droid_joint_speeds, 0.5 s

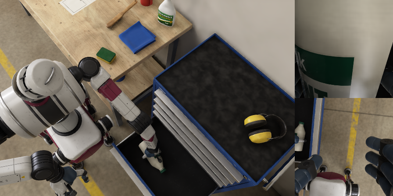R joints 170 27 54 121 -64 -57 156, 530 -90 1042, 37 7 -93, 19 -98 0, 62, tips 0 -41 145, 23 39 147, 0 39 146, -23 39 147. L joints 86 8 0 56 29 -13 47, 520 308 389, -1 -5 -100, -12 -99 5, 72, tips 0 45 144, 23 -45 147, 0 -45 147, -23 -44 146. Torso joints 111. Camera 751 72 2048, -31 27 -91, 64 77 1

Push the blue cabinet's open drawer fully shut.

[-0.01, -0.01, 0.00, -0.01, 0.00, 0.00, 0.00, 0.51, 0.000, 0.000, 0.000, 0.000, 0.000, 0.000, 0.000, 0.000, 0.000, 0.000, 0.000, 0.000, -0.01, 0.00, -0.01, -0.02, 0.00, -0.01, 0.01, 0.23, 0.000, 0.021, 0.001, 0.000, -0.020, 0.000, 0.000, -0.021, 0.000, 0.000, -0.020, 0.000, 0.001]
